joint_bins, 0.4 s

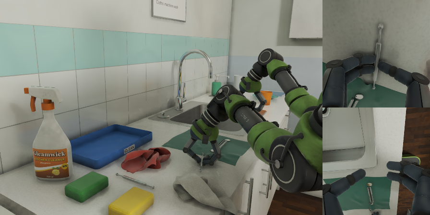R joints 44 14 113 27 -95 145, 456 -516 102, -1 0 -100, -100 -2 1, 39, tips 0 -29 130, 12 27 131, -12 27 131. L joints -48 21 83 -38 -86 -115, 498 -134 -1, 3 0 -100, 93 35 3, 4, tips 0 11 128, 12 -10 130, -12 -10 130. Torso joints 680. Base. Camera 184 599 381, 53 -81 -24, -84 -55 1

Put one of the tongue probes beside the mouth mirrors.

128 128 128 128 128 128 79 128 128 128 128 128 128 128 128 128 128 129 134 128 123 123 0 128 128 128 128 128 128 128 128 128 128 128 128 128
